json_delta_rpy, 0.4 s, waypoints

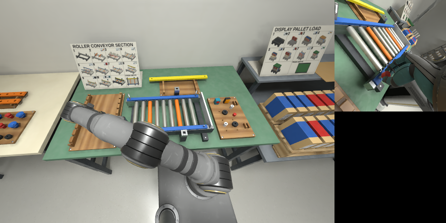R 299 355 930, -1 0 -100, 18 -98 0, 10, tips 13 28 104, 19 52 105, 5 50 105. Base. Camera 11 160 1465, 57 -5 -82, -7 -100 1

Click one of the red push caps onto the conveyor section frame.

{"arm": {"position": {"x": -0.4, "y": -2.8, "z": 1.3}, "rotation": {"roll": 0.2, "pitch": -0.4, "yaw": -0.3}, "grip": 0.00, "thumb": {"thumb_x": 0.7, "thumb_y": 19.0, "thumb_z": -7.0}, "index": {"index_x": -1.5, "index_y": -10.3, "index_z": -3.7}, "middle": {"middle_x": -0.2, "middle_y": -9.3, "middle_z": -4.1}}}
